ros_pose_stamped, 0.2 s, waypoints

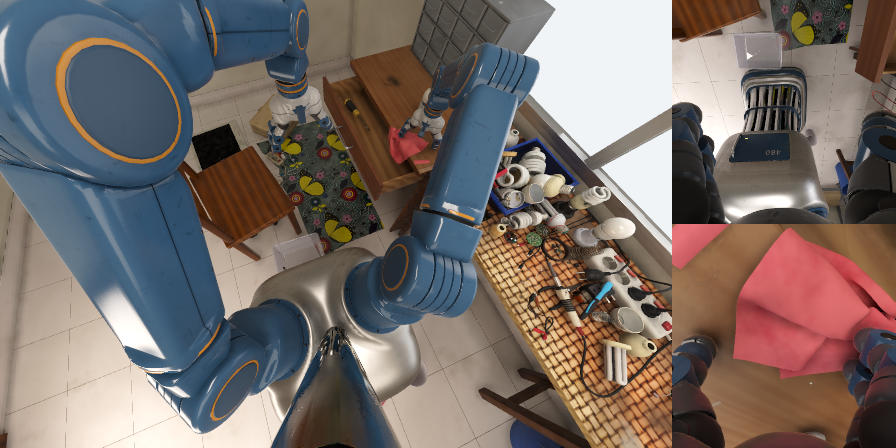R 477 -524 156, 1 2 -100, 80 60 2, 102, tips 0 -63 116, 14 62 117, -15 61 117. L 438 -88 387, 0 0 -100, 0 -100 0, 115, tips 0 72 116, 15 -71 117, -15 -71 117. Camera 32 -20 813, 34 -13 -93, -36 -93 0
right_pose: {position: {x: 0.4770, y: -0.5243, z: 0.1557}, orientation: {x: -0.445, y: -0.896, z: -0.009, w: 0.001}}
right_gripper: {position: 0.1017}
right_thumb: {thumb_x: 0.0000, thumb_y: -0.0631, thumb_z: 0.1157}
right_index: {index_x: 0.0139, index_y: 0.0616, index_z: 0.1174}
right_middle: {middle_x: -0.0154, middle_y: 0.0606, middle_z: 0.1168}
left_pose: {position: {x: 0.4383, y: -0.0880, z: 0.3873}, orientation: {x: 1.000, y: 0.000, z: 0.000, w: 0.000}}
left_gripper: {position: 0.1146}
left_thumb: {thumb_x: 0.0000, thumb_y: 0.0720, thumb_z: 0.1156}
left_index: {index_x: 0.0152, index_y: -0.0706, index_z: 0.1173}
left_middle: {middle_x: -0.0152, middle_y: -0.0706, middle_z: 0.1173}

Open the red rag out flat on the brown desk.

right_pose: {position: {x: 0.4841, y: -0.5277, z: 0.1513}, orientation: {x: -0.385, y: -0.923, z: -0.004, w: 0.005}}
right_gripper: {position: 0.1015}
right_thumb: {thumb_x: 0.0000, thumb_y: -0.0639, thumb_z: 0.1156}
right_index: {index_x: 0.0139, index_y: 0.0609, index_z: 0.1179}
right_middle: {middle_x: -0.0149, middle_y: 0.0611, middle_z: 0.1171}
left_pose: {position: {x: 0.4389, y: -0.0885, z: 0.3869}, orientation: {x: 1.000, y: 0.000, z: 0.000, w: 0.000}}
